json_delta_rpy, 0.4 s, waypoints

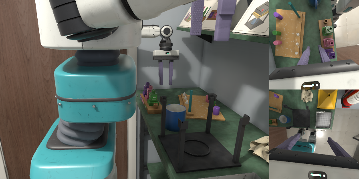R 277 -126 400, 0 0 -100, 0 -100 0, 128. L 329 490 106, 1 -20 -98, -100 -9 1, 38. Base. Camera 101 -574 427, 6 95 -32, 100 -6 1

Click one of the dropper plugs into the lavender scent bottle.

{"right": {"position": {"x": 0.2, "y": -0.1, "z": -0.1}, "rotation": {"roll": 0.0, "pitch": 0.1, "yaw": 0.0}}, "left": {"position": {"x": 60.1, "y": 32.3, "z": -50.8}, "rotation": {"roll": 10.9, "pitch": 0.1, "yaw": 0.4}, "grip": 0.26}}
